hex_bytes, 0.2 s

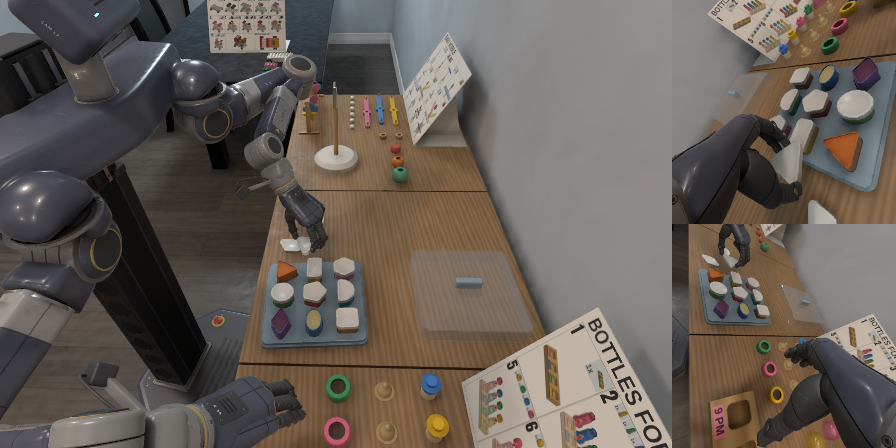R -125 544 186, 0 100 0, 68 0 73, 96, tips 15 -12 123, 21 106 124, 4 106 125, -13 107 122, -28 104 102. L -86 678 665, 2 100 -1, -79 2 62, 48, tips 14 -14 124, 23 -77 125, 6 -77 125, -10 -43 56, -22 -42 51. Camera 759, -1 68 73, 100 2 0

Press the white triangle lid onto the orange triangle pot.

8008008008008008000008008008008008008008008008008008008008008008009318177F180E816994A64800800800800800800800800800800800800800800800
